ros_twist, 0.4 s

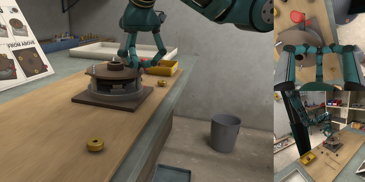R 364 234 99, 0 0 -100, -85 53 0, 16, tips 0 -17 135, 14 8 136, -13 7 136. Base. Camera 21 681 237, 58 -74 -34, -78 -62 2

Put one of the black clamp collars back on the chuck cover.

twist: {linear: {x: 0.001, y: 0.001, z: -0.026}, angular: {x: 0.00, y: 0.00, z: 0.00}}
gripper: {position: 0.001}
thumb: {thumb_x: 0.000, thumb_y: 0.000, thumb_z: 0.000}
index: {index_x: 0.000, index_y: 0.000, index_z: 0.000}
middle: {middle_x: 0.000, middle_y: 0.000, middle_z: 0.000}
cmd_vel: {linear: {x: 0.000, y: 0.000}, angular: {z: 0.000}}
